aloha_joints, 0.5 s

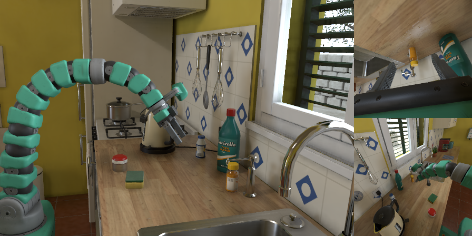R joints 16 3 -6 19 3 19 15, 612 -129 180, 54 -27 -80, 44 90 -1, 80. Torso joints 132. Camera 291 -1172 496, 28 94 -22, 96 -28 3
[0.281, 0.059, -0.110, 0.339, 0.052, 0.326, 0.265, 0.72, 0.132]

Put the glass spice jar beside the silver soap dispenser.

[0.275, 0.054, -0.107, 0.341, 0.053, 0.330, 0.261, 0.72, 0.132]
